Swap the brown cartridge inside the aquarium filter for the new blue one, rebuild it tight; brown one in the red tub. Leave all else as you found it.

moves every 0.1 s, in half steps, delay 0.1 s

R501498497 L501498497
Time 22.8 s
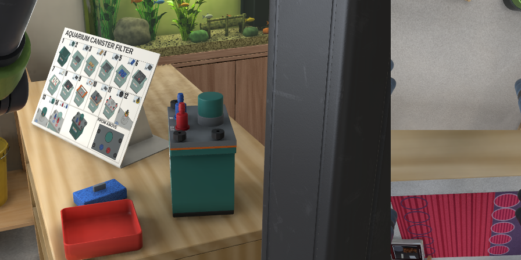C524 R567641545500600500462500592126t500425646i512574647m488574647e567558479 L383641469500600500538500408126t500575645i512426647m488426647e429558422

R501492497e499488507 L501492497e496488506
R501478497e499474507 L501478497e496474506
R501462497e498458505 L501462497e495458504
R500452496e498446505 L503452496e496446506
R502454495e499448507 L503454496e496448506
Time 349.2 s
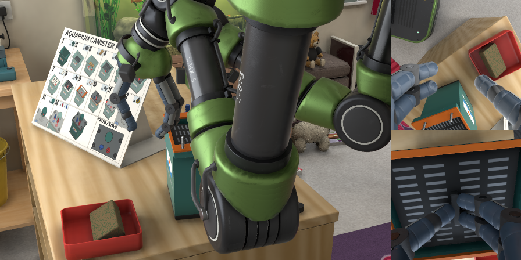C524 R500623531499600494514494401004t500489644i512510647m488510647e572594472 L478595470500600500407500538040t500530646i512472646m488472647e513591397

Rt500518491i500480490m500481490
Rt500510496i500490496m500490496
Rt500500499i500499500m500499500
Rt500498500i500501500m500501500
Rt500497500i500503500m500503500
Rt500497500i500504500m500504500
Rt500494501i500507500m500507500
Rt500492501
Rt500491502
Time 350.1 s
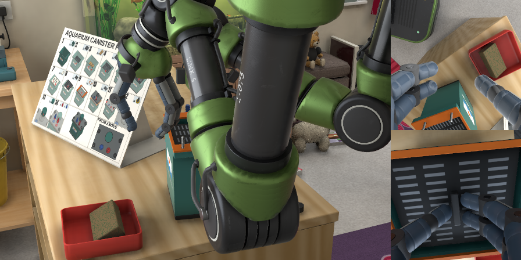C524 R500623531499600494515494401014t500485644i512516647m488516647e572594472 L478595470500600500407500538040t500530646i512472646m488472647e513591397

Rt500491502
Rt500492502
R500494500t500493501
R501484502
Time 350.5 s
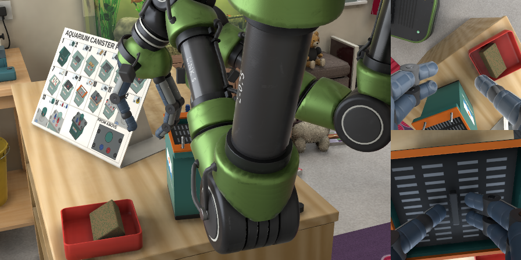C524 R500623531499600494515495401022t500479645i512518647m488518647e572594472 L478595470500600500407500538040t500530646i512472646m488472647e513591397

R501470502
R503456501t500502500
R502452499t500505500
R501454497
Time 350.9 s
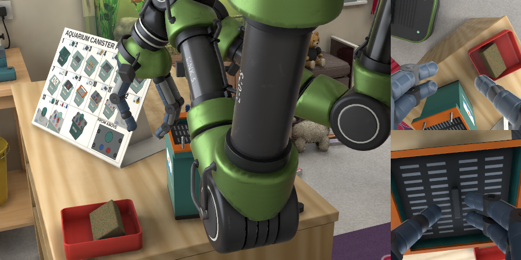C524 R500618531499600494515494401024t500477646i512518647m488518647e570593473 L478595470500600500407500538040t500530646i512472646m488472647e513591397

R501466497
R501478497t500502500
hold
hold
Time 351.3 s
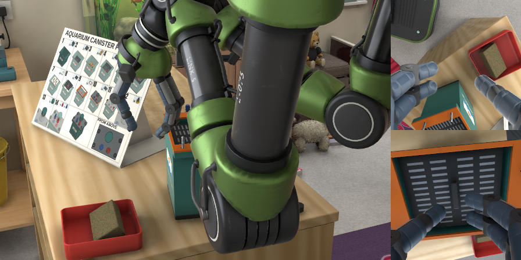C524 R500614531499600494515494401020t500481646i512518647m488518647e569593474 L478595470500600500407500538040t500530646i512472646m488472647e513591397

hold
R501498497 L501498497
R501490497e496490502 L501490497e500490500
R501474497e496474502 L501474497e500474500
R501454497e496456502 L501454497e498458501
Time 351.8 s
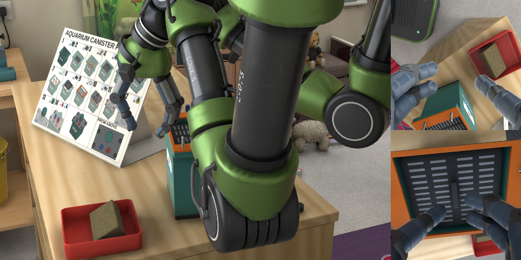C524 R500612531499600494515494401020t500481646i512518647m488518647e569592474 L478594470500600500407500538040t500530646i512472646m488472647e513590397

R501438497e495446503 L501438497e498446505
R501432497e493442503 L501432497e498442505
R501434497e495442503 L501434497e498442505
R502438499e496442502 L501440497e499442503
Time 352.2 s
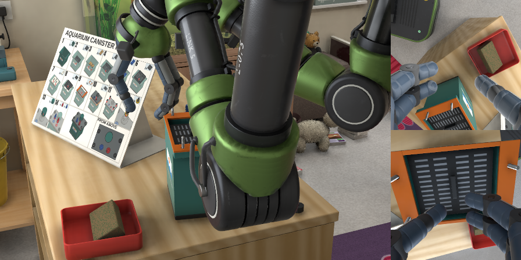C524 R500602531499600494514494401020t500481646i512518647m488518647e568583475 L478584470499600500407499538040t500530646i512472646m488472647e513582398

R502444499e498442501 L501444497e500444500
R502452499e502444499 L501454497e501444493
R501470497e504458498 L501470497e503460492
hold
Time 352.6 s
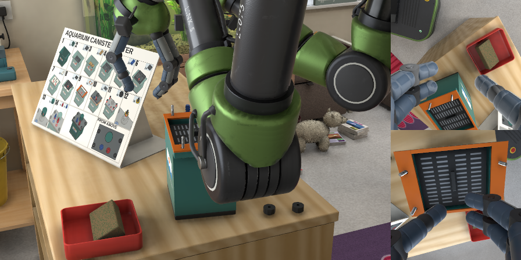C524 R500594531499600494515494401020t500481646i512518647m488518647e568575475 L478576470500600500407500538040t500530646i512472646m488472647e513573398

hold
hold
hold
B499499501
B494494504
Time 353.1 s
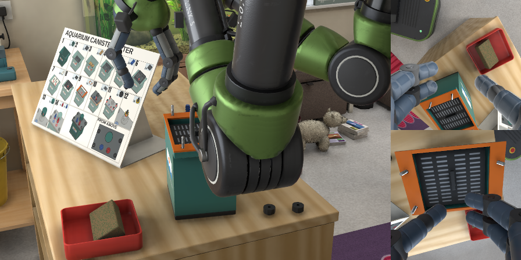C524 R500594531499600494515494401020t500481646i512518647m488518647e569574474 L478576470500600500407500538040t500530646i512472646m488472647e513572397

B488486509
B480477515
B474470520
B468463524
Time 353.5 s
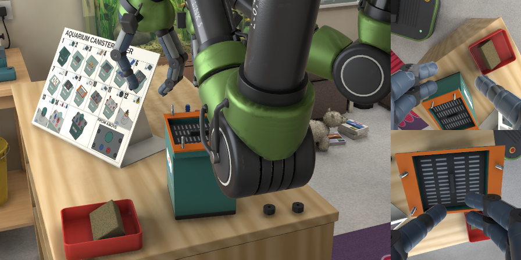C524 R503594531500600494518495402020t500481646i512518647m488518647e577574477 L483576469500600500406500535040t500530646i512472646m488472647e524572398

B463457527
R504498503500500500500 B459452530
B457449533
B455446535
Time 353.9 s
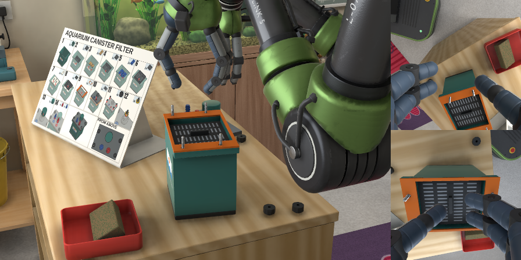C524 R518594532500600494525495403020t500481646i512518647m488518647e595574485 L503575469500600500404500527040t500530646i512472646m488472647e549572401

R500500500 B454445536
B454445535
L504498500 B455447534
B457449532
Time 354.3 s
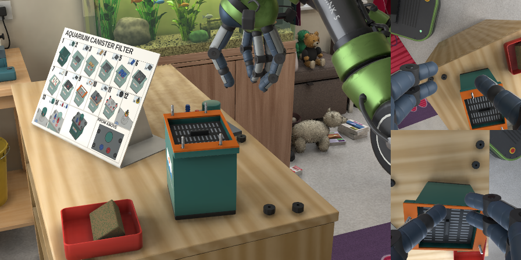C524 R534594535501600494535494406020t500481646i512518647m488518647e615574496 L525575471500600500401500517040t500530646i512472646m488472647e578572408

B461454530
B466459526
B468464522
B475472518
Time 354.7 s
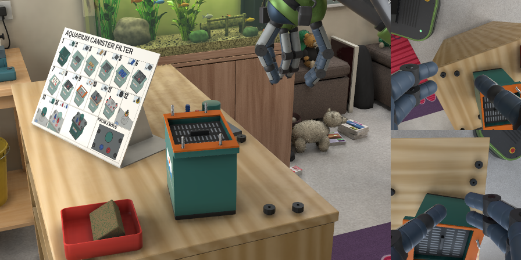C524 R543594537502600495543495410020t500481646i512518647m488518647e631574505 L540576472501600500400500509040t500530646i512472646m488472647e600572415

B482480513
B490488507
B497495504
B501494504
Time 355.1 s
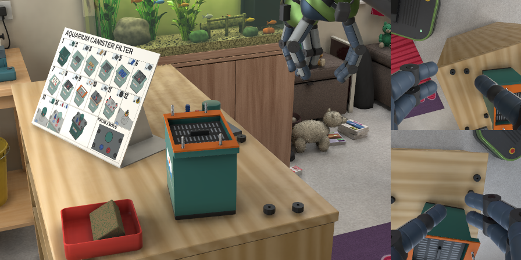C524 R554593541501600494545495411020t500481646i512518647m488518647e638574509 L553574476499600500400499506040t500530646i512472646m488472647e608572419

B501486508
B500474513
B500464518
B499455522
